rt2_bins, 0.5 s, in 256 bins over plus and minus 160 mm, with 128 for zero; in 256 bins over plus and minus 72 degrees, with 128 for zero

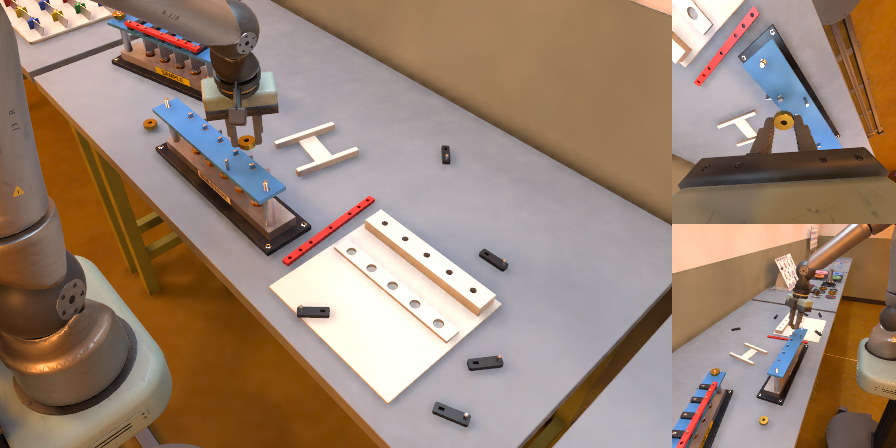R 434 126 173, 11 18 -98, -86 51 0, 28. Camera 24 -569 782, 46 52 -72, 75 -66 -1

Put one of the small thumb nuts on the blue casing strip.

0 115 76 117 128 128 128 255
